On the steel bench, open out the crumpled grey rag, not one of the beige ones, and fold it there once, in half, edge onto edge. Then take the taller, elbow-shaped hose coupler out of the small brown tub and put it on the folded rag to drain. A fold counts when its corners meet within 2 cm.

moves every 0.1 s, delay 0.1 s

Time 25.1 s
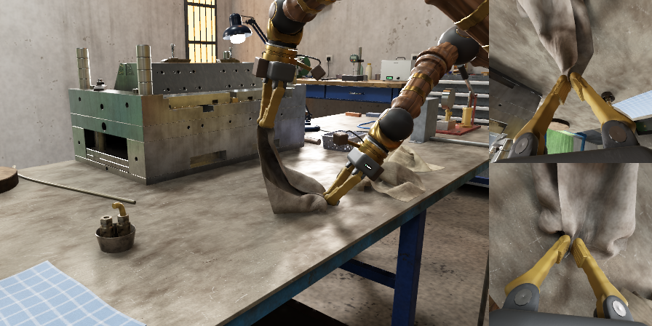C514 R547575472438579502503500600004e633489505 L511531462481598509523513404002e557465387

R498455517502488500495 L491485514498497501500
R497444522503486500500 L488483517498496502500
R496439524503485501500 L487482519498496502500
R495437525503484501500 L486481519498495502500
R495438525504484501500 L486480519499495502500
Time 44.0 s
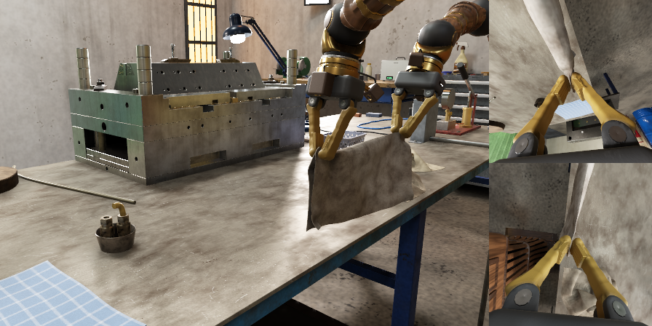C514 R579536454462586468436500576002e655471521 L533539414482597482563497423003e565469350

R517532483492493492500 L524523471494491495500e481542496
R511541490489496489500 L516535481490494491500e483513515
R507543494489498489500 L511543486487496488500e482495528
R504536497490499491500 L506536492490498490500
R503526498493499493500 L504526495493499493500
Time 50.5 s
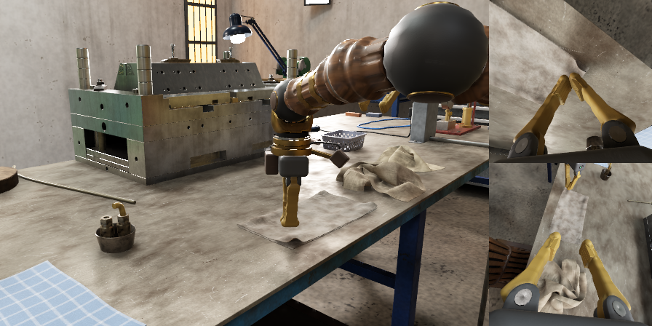C514 R575526491446564445428500570035e677496547 L520570423500600500501500400000e549497352

L502503494
L502507490
L503511486
L503512484
L502511486
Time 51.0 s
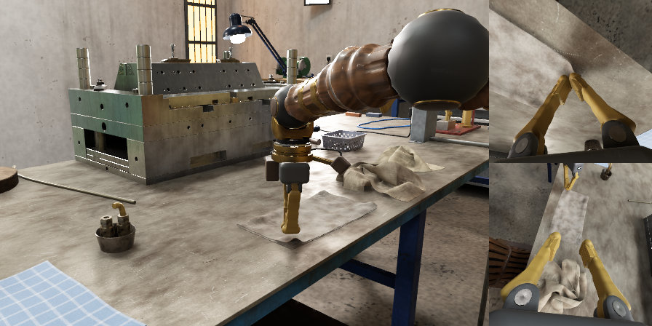C514 R575526491446564445428500570035e677496547 L520573420500600500502500400000e550499350

L502510488
L501508491
L502506494
hold
hold
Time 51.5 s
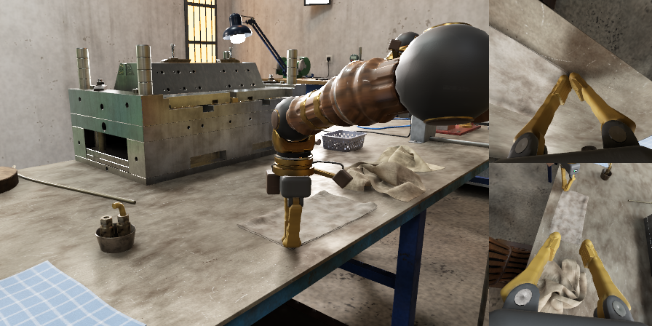C514 R575526491446564445428500570035e677496547 L521577417500600500502500400000e551502347

hold
L501494498
L501488498
L497477498
L492469498500500500540
L480466500500500500540
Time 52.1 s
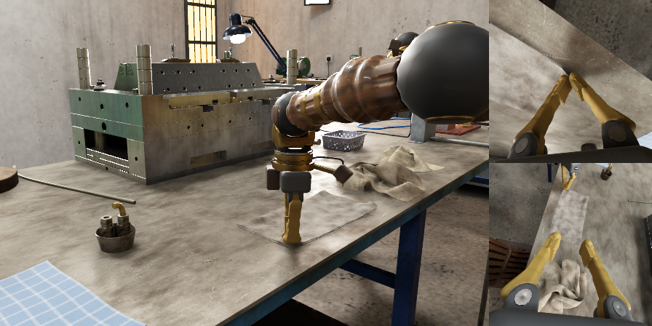C514 R575526491446564445428500570035e677496547 L520574417500600500502500400000e551502347

L468468502500500500540
L457471503500500500530
L450473503
L447474503500500501500
L447476503499499503500
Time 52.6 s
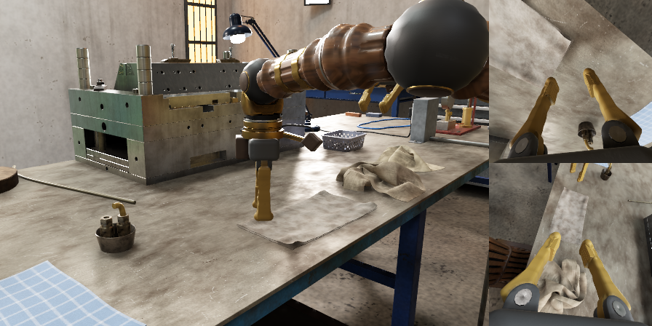C514 R575526491446564445428500570035e677496547 L505561419501600500502500400045e549495354

L448481503498496508500
L450485503497492513500
L451490502496489519500
L452494501495486524500
L452496500494485526500
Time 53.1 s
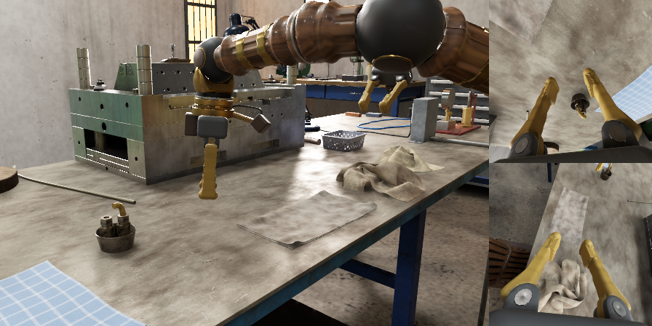C514 R575526491446564445428500570035e677496547 L482553421489599497509498400045e546489368

L453496500494484527500
L455496501494484526500
L458496500495485525500
L467497500496488520500
L477497499497492515500
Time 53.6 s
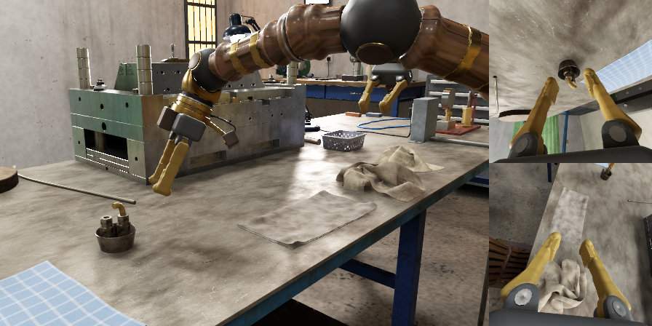C514 R575526491446564445428500570035e677496547 L461552422456588482533497406045e544488381

L489498498498495509500
hold
L501499497
hold
hold
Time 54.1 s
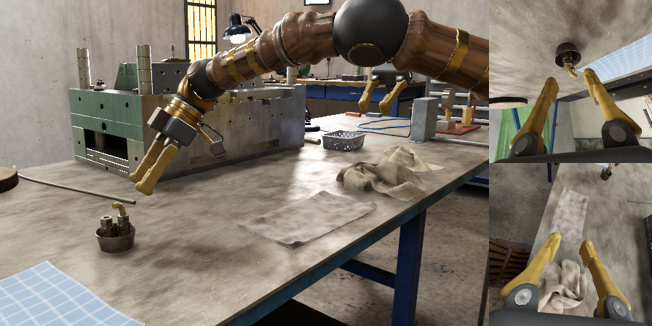C514 R575526491446564445428500570035e677496547 L455551422447581476541500409045e544488386

hold
L501501497
L499505496
L496511495
L494515494
L492519493500500501500
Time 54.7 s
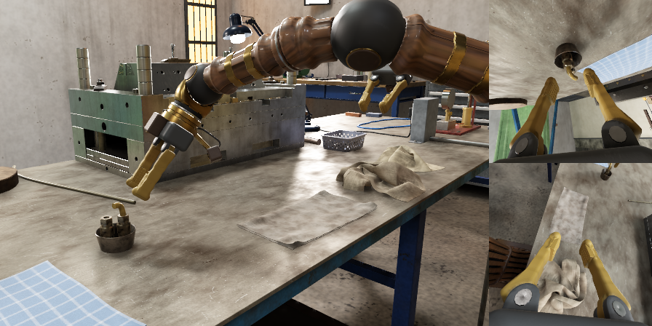C514 R575526491446564445428500570035e677496547 L453554422447581476541500409045e543490387

L491521493
L491521493
L492519493
L494515494
L497510495
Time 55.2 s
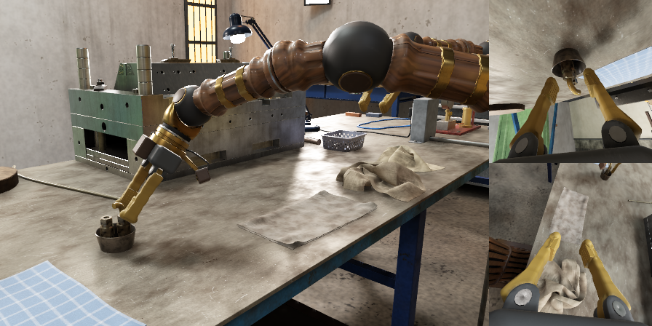C514 R575526491446564445428500570035e677496547 L448564420446581476541500409045e541497390

L501505496
hold
hold
L504498498500500500460
L504498498500500500460
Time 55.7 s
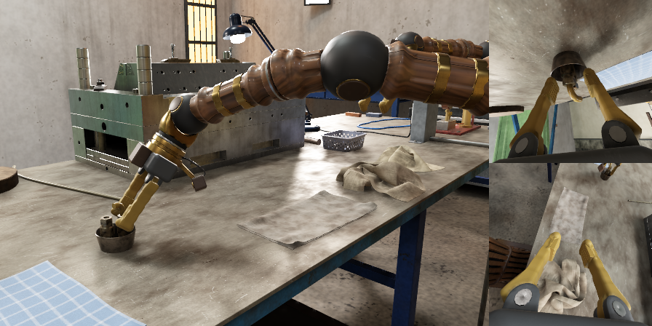C514 R575526491446564445428500570035e677496547 L446566419446581476540500409045e541500392

L504498498500500500460
hold
hold
L505497497500500501460
L505497497500500501470
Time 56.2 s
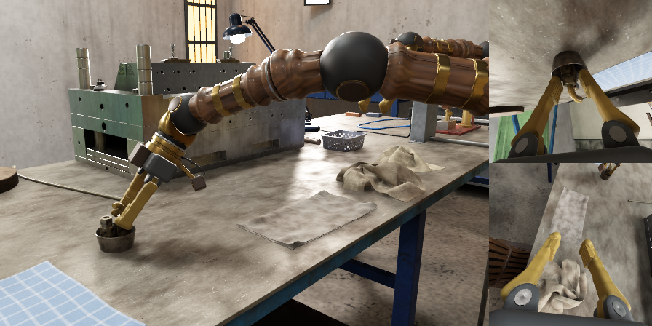C514 R575526491446564445428500570035e677496547 L446566419446581476540500409022e541500392

hold
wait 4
L504497499
hold
hold
hold
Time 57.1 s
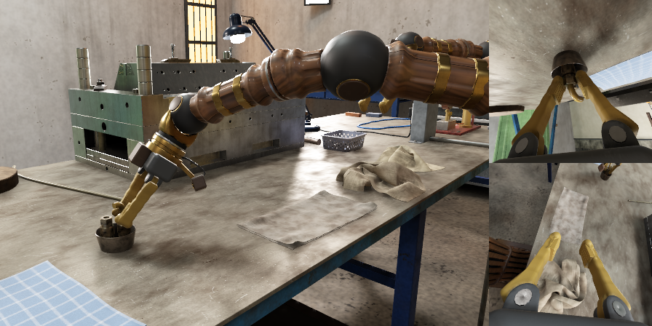C514 R575526491446564445428500570035e677496547 L446566420446581477540500409020e541500392

hold
L505492497
L505485498
L505473497
L506464498
L512462500
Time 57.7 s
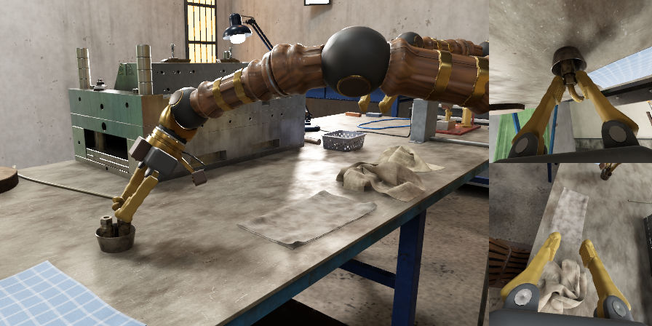C514 R575526491446564445428500570035e677496547 L446562420446581477540500408020e541498391

L521466504499501500500
L535477509
L547488514499502500500
L556496518500502500500
L560501519500503500500
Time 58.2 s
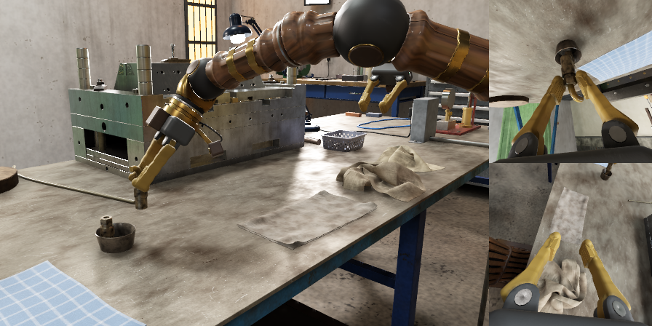C514 R575526491447564445428500570035e677496547 L456551423445580477539500408020e544487384

L562502519
L562503519500503499500
L562503520
L563503520500503499500
L563503520
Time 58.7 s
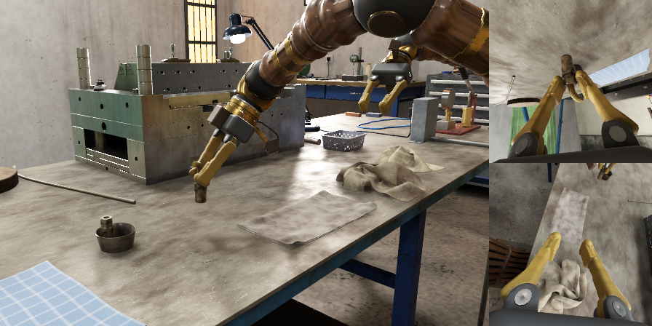C514 R575526491447564445428500570035e677496547 L482552432444580480535501406020e548479378

L563503520500503499500
L563504520500503499500
L563504520
L563504520499502499500
L561504520499503499500
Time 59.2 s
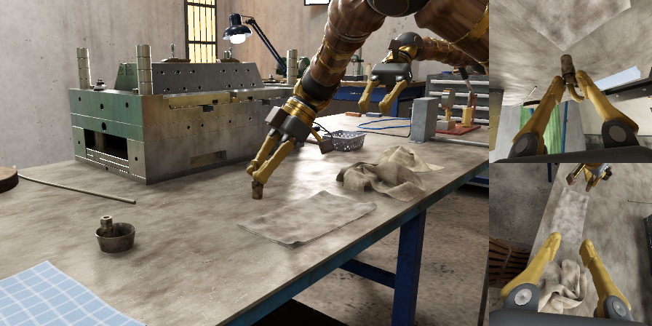C514 R575526491447564445428500570035e677496547 L508553441443580482530501405020e551473382

L555508518
L546514515500502499500
L531522510
L518528505
L508527501
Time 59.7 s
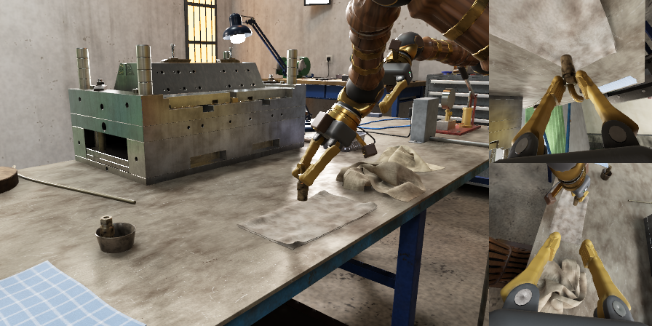C514 R575526491446564445428500570035e677496547 L530559449443580483527500404020e553470396

L504523499
L502514499
L501508499
L501503499
hold
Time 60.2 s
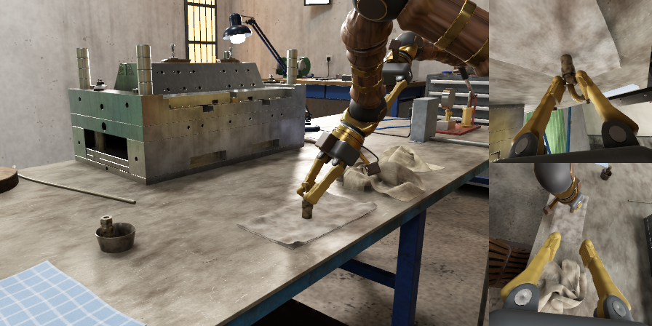C514 R575526491446564445428500570035e677496547 L531567449443581484527500404020e552473399

hold
L501500499500500500530
hold
L501499499
L502498499
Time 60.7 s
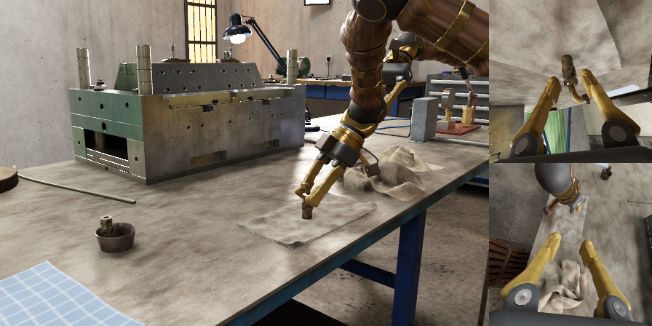C514 R575526491446564445428500570035e677496547 L531567449443581484527500404045e552473399

L504494499
L507490500
L512482502
L517473502e505493503
L521464498
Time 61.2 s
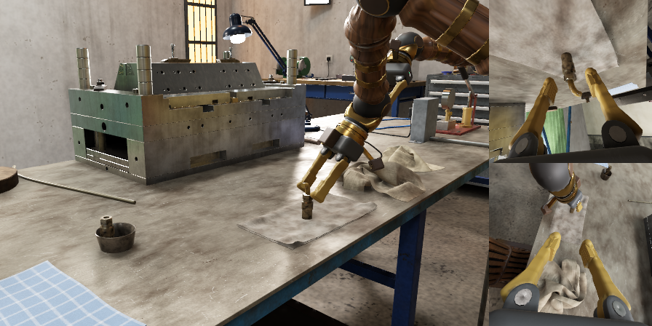C514 R575526491446564445428500570035e677496547 L534562450443581484527500404051e554470399

L524457492500500500500
L525453485
L524452482
L520460482
L515470486
